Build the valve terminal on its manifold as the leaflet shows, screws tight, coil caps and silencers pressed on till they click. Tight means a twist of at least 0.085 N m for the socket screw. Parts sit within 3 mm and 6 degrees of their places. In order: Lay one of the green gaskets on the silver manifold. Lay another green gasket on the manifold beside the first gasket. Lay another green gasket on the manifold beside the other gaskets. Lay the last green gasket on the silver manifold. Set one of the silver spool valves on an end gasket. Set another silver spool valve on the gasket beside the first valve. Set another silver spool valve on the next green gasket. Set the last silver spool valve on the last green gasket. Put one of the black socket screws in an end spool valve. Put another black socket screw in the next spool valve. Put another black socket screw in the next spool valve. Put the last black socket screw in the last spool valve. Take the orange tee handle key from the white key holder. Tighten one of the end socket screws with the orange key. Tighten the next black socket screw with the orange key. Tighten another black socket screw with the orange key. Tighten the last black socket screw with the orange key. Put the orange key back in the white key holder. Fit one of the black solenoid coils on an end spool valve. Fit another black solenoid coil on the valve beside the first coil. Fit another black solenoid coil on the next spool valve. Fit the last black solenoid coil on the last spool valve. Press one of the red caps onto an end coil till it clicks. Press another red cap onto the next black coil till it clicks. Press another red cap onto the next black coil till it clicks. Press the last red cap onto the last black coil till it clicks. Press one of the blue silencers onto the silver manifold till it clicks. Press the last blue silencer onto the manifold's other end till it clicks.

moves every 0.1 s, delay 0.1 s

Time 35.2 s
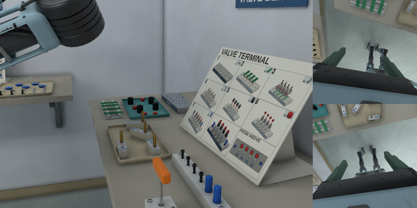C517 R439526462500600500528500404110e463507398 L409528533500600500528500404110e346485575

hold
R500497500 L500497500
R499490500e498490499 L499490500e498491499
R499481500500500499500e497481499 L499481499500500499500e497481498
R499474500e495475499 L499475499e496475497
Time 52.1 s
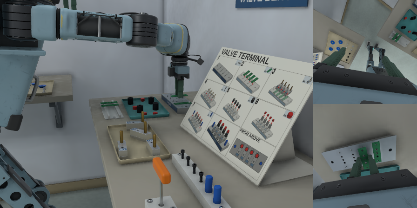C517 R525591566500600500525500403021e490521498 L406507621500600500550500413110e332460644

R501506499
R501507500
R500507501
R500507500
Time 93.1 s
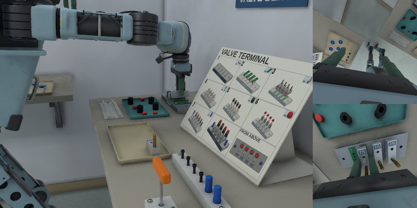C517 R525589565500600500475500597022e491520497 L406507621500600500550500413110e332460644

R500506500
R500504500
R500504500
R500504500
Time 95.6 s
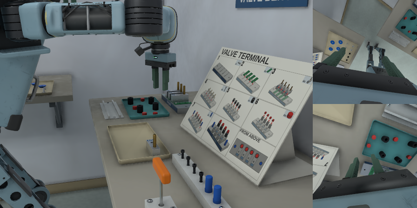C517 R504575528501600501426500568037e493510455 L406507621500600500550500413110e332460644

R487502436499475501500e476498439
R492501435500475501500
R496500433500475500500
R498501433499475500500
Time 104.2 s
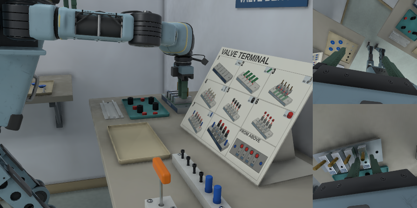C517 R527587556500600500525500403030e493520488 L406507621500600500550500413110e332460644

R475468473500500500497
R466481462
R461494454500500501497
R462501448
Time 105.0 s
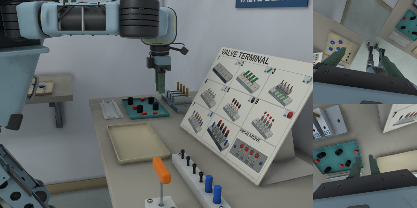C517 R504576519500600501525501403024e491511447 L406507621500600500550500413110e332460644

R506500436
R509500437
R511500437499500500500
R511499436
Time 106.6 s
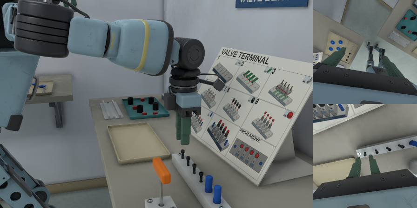C517 R517585432500600500525500403024e450514398 L406507621500600500550500413110e333461644

hold
hold
R501513501
R501524501
R500520500
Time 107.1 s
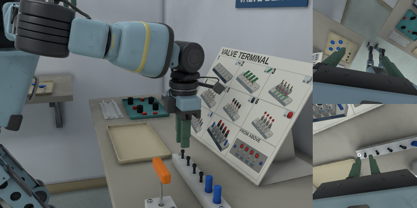C517 R517588433500600500525500403024e451514398 L406507621500600500550500413110e333460644

R500509499
hold
R500501500
R500500500500500500476
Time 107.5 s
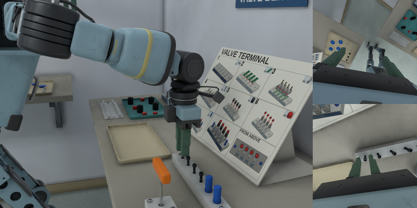C517 R517592432500600500525500403024e452514399 L406507621500600500550500413110e333461644

hold
hold
hold
hold
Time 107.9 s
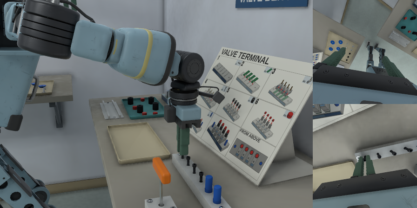C517 R517592432500600500525500403009e452514399 L406507621500600500550500413110e333461644

hold
R500483500
R499464500
R497450507
R496448518
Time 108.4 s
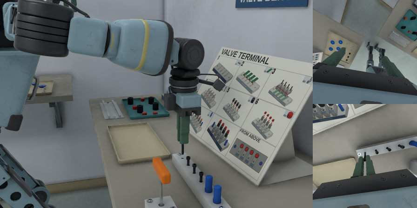C517 R517582432500600500525500403009e450514398 L406507621500600500550500413110e333461644

R493460535
R491477551
R489490561
R488497564
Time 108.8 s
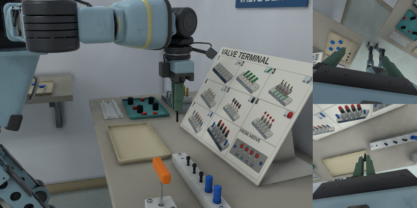C517 R514567449500600499525499403009e453513399 L406507621500600500550500413110e333460644

R488499564e533497524
R489498564e535494528
R489497564e536492534
R488499564
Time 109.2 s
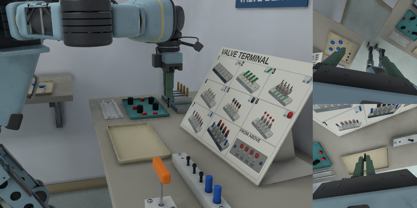C517 R509567477500600499525499403009e467511410 L406507621500600500550500413110e332460644

R488499563
R489501562
R491502563e530497551
R492502565e527495555
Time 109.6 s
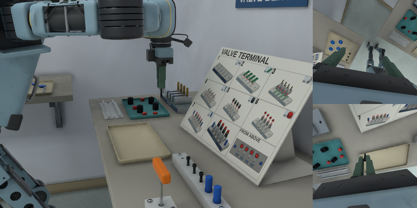C517 R505567504500600499525499403009e482510428 L406507621500600500550500413110e333460644

R496500565e523496559
R500498564e518498561
R505498564e513499562
R510499565e508499564
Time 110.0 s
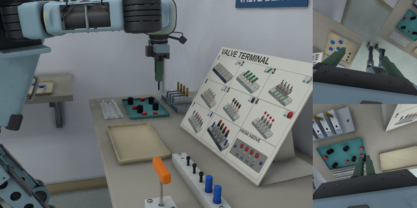C517 R504566532499600499525499403009e493508453 L406507621500600500550500413110e333460644

R514501565e502499564
R517502564e497503566
R519502560e491504562
R519503555
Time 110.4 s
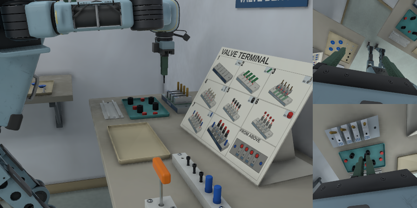C517 R510567560499600499525499403009e494508481 L406507621500600500550500413110e333460644

R518506549
R515515542
R512520531
R507525516
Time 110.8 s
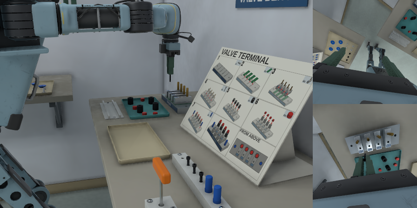C517 R516571580499600499525500403009e487511507 L406507621500600500550500413110e333460644

R505521504
R503511499
hold
hold
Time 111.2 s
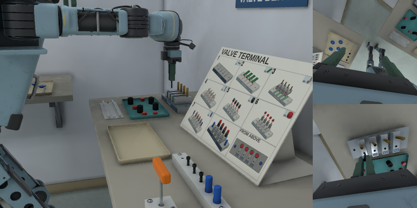C517 R518578582500600500525500403009e483516514 L406507621500600500550500413110e333460644

hold
hold
hold
R500502501502500500500
R499505502503500501500
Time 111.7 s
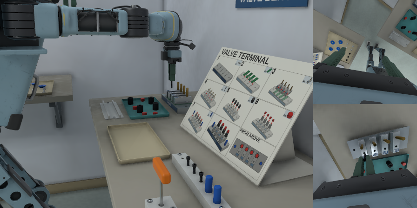C517 R518578582500600500525500403009e484516514 L406507621500600500550500413110e333460644

R499506501503500501500
R499506500
R500505500
R500505500
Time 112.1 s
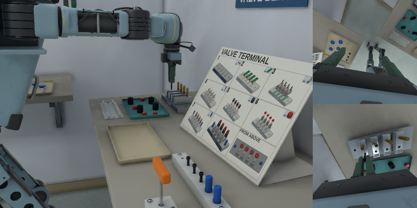C517 R518580583499600504525504403009e485517512 L406507621500600500550500413110e333460644

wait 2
R500500500
hold
R500501500
R499506500
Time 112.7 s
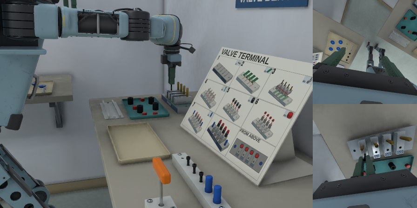C517 R518581583499600503525504403009e484518512 L406507621500600500550500413110e333460644

R499511500
R499514500
R500512500
R500509500
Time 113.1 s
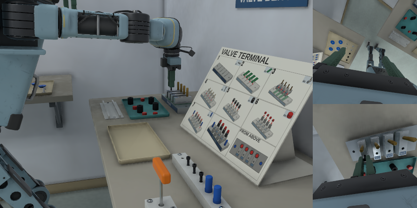C517 R517585583499600503525504403009e484520512 L406507621500600500550500413110e333460644

R500506500
hold
hold
hold
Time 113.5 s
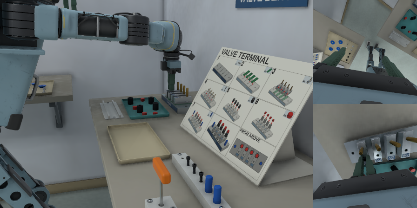C517 R517588583499600503525504403009e484522513 L406507621500600500550500413110e333460644

R500500500500500500514
R500500500500500500512
hold
hold
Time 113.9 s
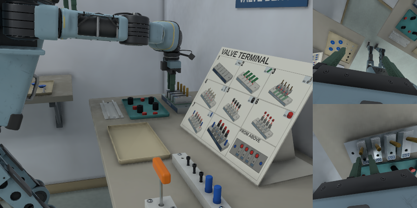C517 R517588583499600503525504403021e484522513 L406507621500600500550500413110e333460644

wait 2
R499482496
R497466490
R493467476499501500500
R487481464499502500500
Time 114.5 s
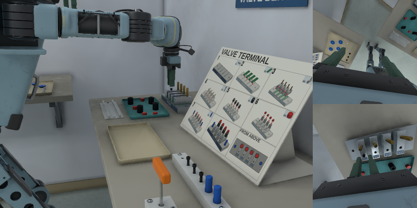C517 R517581581500600504525504403021e486518509 L406507622500600500550500413110e332460644

R485490454499503500504
R483495447499503500500
R482499441499503501500
R482500439499503501500e506494439
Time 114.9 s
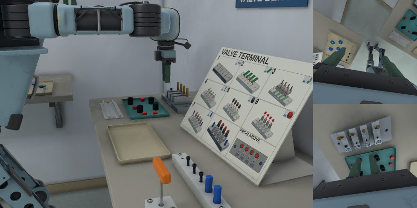C517 R511575563501600502522502402025e494513486 L406507621500600500550500413110e333460644

R485501438498503501500
R490500437498503501500
R494500436498503501500
R497501435499503500500
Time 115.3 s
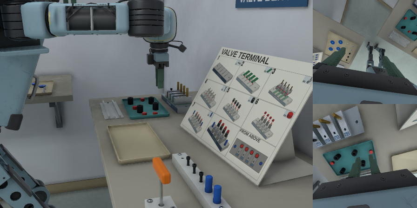C517 R504575536500600501518501402025e494511460 L406507621500600500550500413110e333460644

R500501435500503500500
R504501436500503501500
R508500438499503501500
R512500439499503501500
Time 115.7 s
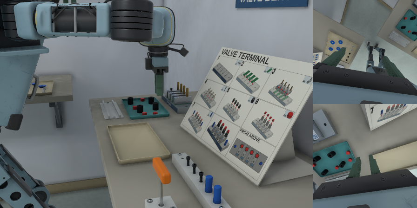C517 R504575509501600501513501401025e486512434 L406507621500600500550500413110e332460644

R513500438499503500500
R513501437499503500500
R513501436500503500500
R513501435500503500500
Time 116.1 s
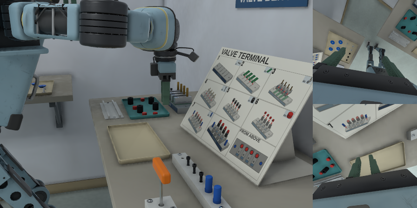C517 R509575482500600500509500400025e472513415 L406507621500600500550500413110e333460644

R513501435499503500500
R513500437499503500500
R513500438500503500500
R511501438500503500500e475503484
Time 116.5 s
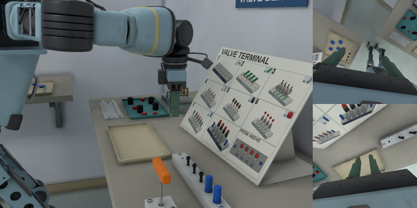C517 R514575454500600500504500400025e458513402 L406507621500600500550500413110e332460644

R510504440499503500500e479505488 Le500499499
R510510446499503500500
R509515460
R503524476
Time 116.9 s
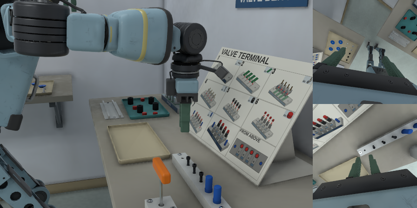C517 R519577429500600501500501400025e449514397 L406506621500600500550500413110e332460644

R502520491
R500511498
hold
hold
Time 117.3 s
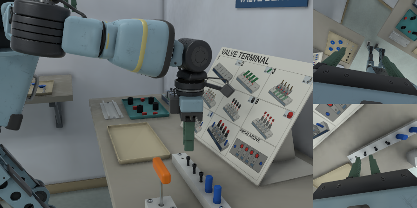C517 R520585423500600500500500400025e449514397 L406507621500600500550500413110e332460644

hold
hold
R500514499
R500525498
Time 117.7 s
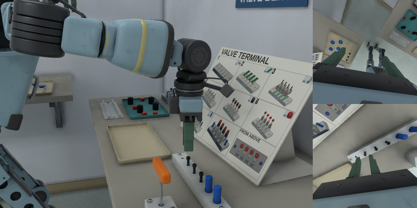C517 R520585423500600500500500400025e449514397 L406507621500600500550500413110e332460644

R500521498
R501509499
R501502500
hold
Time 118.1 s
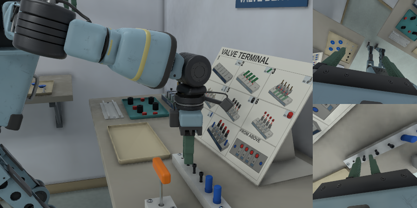C517 R520592422500600500500500400025e450514398 L406507621500600500550500413110e332460644

hold
R500500500500500500475
hold
hold
hold
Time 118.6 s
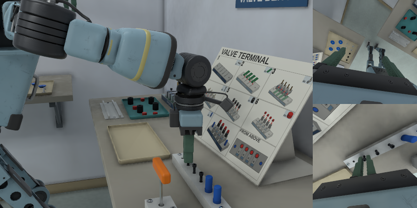C517 R520592422500600500500500400009e450514398 L406507621500600500550500413110e332460644

hold
hold
R500482500
R501463502
R500450510
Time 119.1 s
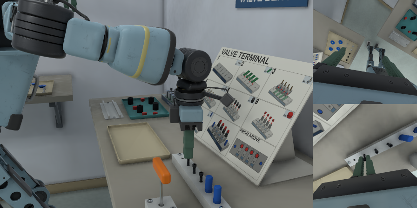C517 R520587422500600500500500400009e450514397 L406507621500600500550500413110e332460644

R498448521
R493459538500499500500
R489475553500497500500
R487489561500496501500
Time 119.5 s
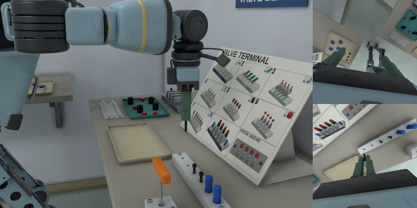C517 R518568434501600500501500400009e449513397 L406507621500600500550500413110e332460644

R486497563500497501500
R487500564501497500500
R488499565501497500500
R488499565501497501500e535496527
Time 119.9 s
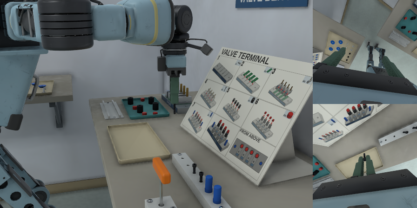C517 R513566461501600500506500400009e459512403 L406507621500600500550500413110e332460644

R487500564500497501500e536494533
R487499564500497500500e535494536
R486500564500496500500e534496540
R488500565501496500500e533496546
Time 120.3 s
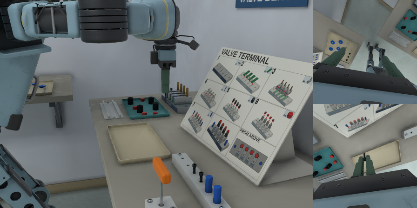C517 R507566489500600499510499401009e474510417 L406507621500600500550500413110e333460644

R490502566501497500500e532498553
R492504567501497500500e529498558
R496502567500497500500
R502499565500497500500
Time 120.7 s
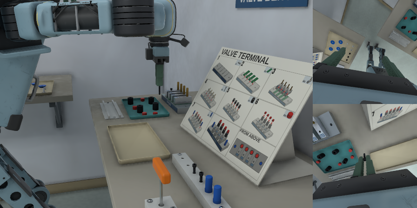C517 R504567518500600500515500401009e488509439 L406507621500600500550500413110e333460644

R507499564501497500500
R514499563501496499500
R519499562501496499500
R522500561501497499500
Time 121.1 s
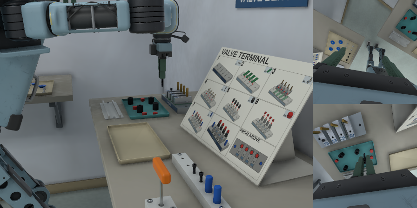C517 R508567545499600499520500402009e495509466 L406507621500600500550500413110e333460644

R524503559501497499500
R523510553500497499500
R519518544500497499500
R513524527
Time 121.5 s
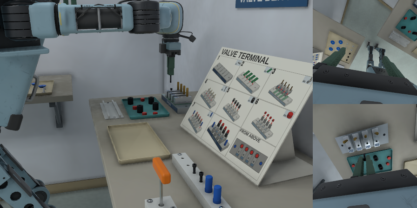C517 R517569569499600499524500403009e492511494 L406507621500600500550500413110e333460644

R509524511
R506516502
hold
hold
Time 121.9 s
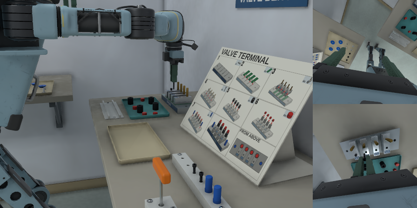C517 R520577575500600500525500403009e488516505 L406507621500600500550500413110e332460644

R500500499
hold
hold
R501503498499500500500
R501506496498500500500
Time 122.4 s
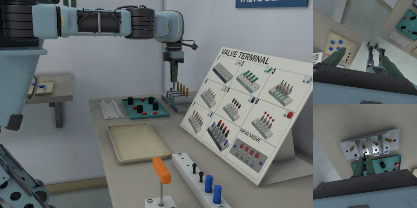C517 R520577574500600500525500403009e488516504 L406507621500600500550500413110e332460644

R500507497498500500500
R499506499
R499506499
R500506499
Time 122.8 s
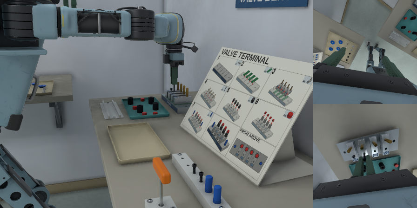C517 R520580573500600497525498403009e488517505 L406507621500600500550500413110e332460644

hold
hold
hold
R500505500
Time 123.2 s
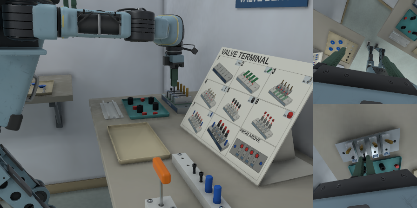C517 R520582573500600498525498403009e488518505 L406507621500600500550500413110e332460644

R500511500
R500514500
R500513500
R500510499
